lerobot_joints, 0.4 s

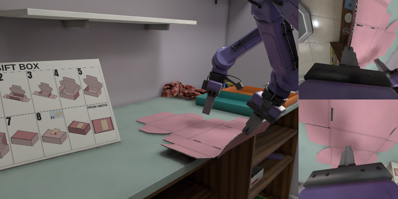R joints 129 3 25 84 -11 -44 16, 594 -80 866, 18 17 -97, -40 91 9, 0. L joints 135 6 52 130 -84 -61 47, 384 16 865, 47 0 -88, 88 -2 47, 2. Torso joints 680. Base. Camera 50 878 1166, 64 -73 -23, -75 -67 2
{"right_j1.pos": 128.7, "right_j2.pos": 3.1, "right_j3.pos": 24.7, "right_j4.pos": 83.8, "right_j5.pos": -10.9, "right_j6.pos": -43.9, "right_j7.pos": 16.2, "right_grip.pos": 0, "left_j1.pos": 135.0, "left_j2.pos": 5.8, "left_j3.pos": 52.4, "left_j4.pos": 130.2, "left_j5.pos": -83.9, "left_j6.pos": -60.7, "left_j7.pos": 47.2, "left_grip.pos": 2, "t1.pos": 679.8, "forward.pos": 0.0, "left.pos": 0.0, "turn_left.pos": 0.0}

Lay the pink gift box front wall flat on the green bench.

{"right_j1.pos": 127.0, "right_j2.pos": 6.9, "right_j3.pos": 28.8, "right_j4.pos": 83.6, "right_j5.pos": -10.6, "right_j6.pos": -50.7, "right_j7.pos": 8.0, "right_grip.pos": 0, "left_j1.pos": 134.8, "left_j2.pos": 5.7, "left_j3.pos": 53.0, "left_j4.pos": 128.6, "left_j5.pos": -79.3, "left_j6.pos": -60.6, "left_j7.pos": 45.5, "left_grip.pos": 0, "t1.pos": 679.8, "forward.pos": 0.0, "left.pos": 0.0, "turn_left.pos": 0.0}
